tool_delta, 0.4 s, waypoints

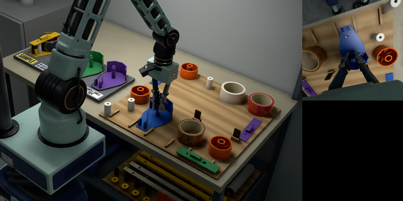R 87 895 1269, -1 100 0, -79 0 61, 15. Base. Camera 954, 4 57 82, 100 -7 0

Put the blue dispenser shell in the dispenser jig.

R499504443500500500486 B500500500
